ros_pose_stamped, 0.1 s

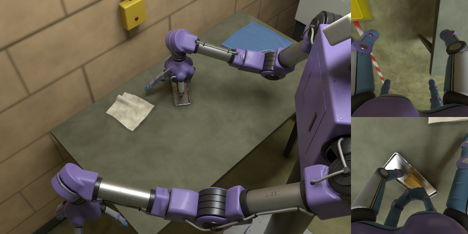R 533 -415 31, -1 4 -100, 24 -97 -4, 67, tips 0 -32 182, 146 0 157, 0 54 184, 26 0 113. L 736 258 92, 0 0 -100, 0 -100 0, 195, tips 0 110 179, 110 0 179, 0 -110 179, -110 0 179. Camera 365 681 1244, 11 -61 -79, -99 -14 -3
right_pose: {position: {x: 0.5327, y: -0.4149, z: 0.0312}, orientation: {x: -0.992, y: -0.122, z: 0.002, w: 0.018}}
right_gripper: {position: 0.0672}
right_thumb: {thumb_x: 0.0000, thumb_y: -0.0324, thumb_z: 0.1822}
right_index: {index_x: 0.1460, index_y: 0.0000, index_z: 0.1574}
right_middle: {middle_x: -0.0004, middle_y: 0.0544, middle_z: 0.1836}
right_ring: {ring_x: 0.0257, ring_y: 0.0000, ring_z: 0.1134}
left_pose: {position: {x: 0.7362, y: 0.2582, z: 0.0923}, orientation: {x: -1.000, y: 0.000, z: 0.000, w: 0.000}}
left_gripper: {position: 0.1954}
left_thumb: {thumb_x: 0.0000, thumb_y: 0.1098, thumb_z: 0.1788}
left_index: {index_x: 0.1099, index_y: 0.0000, index_z: 0.1788}
left_middle: {middle_x: 0.0000, middle_y: -0.1099, middle_z: 0.1788}
left_ring: {ring_x: -0.1099, ring_y: 0.0000, ring_z: 0.1788}

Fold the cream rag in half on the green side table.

right_pose: {position: {x: 0.5326, y: -0.4147, z: 0.0305}, orientation: {x: -0.992, y: -0.122, z: 0.002, w: 0.018}}
right_gripper: {position: 0.0798}
right_thumb: {thumb_x: 0.0000, thumb_y: -0.0424, thumb_z: 0.1812}
right_index: {index_x: 0.1457, index_y: 0.0000, index_z: 0.1577}
right_middle: {middle_x: -0.0004, middle_y: 0.0593, middle_z: 0.1816}
right_ring: {ring_x: 0.0255, ring_y: 0.0000, ring_z: 0.1134}
left_pose: {position: {x: 0.7363, y: 0.2581, z: 0.0924}, orientation: {x: -1.000, y: 0.000, z: 0.000, w: 0.000}}
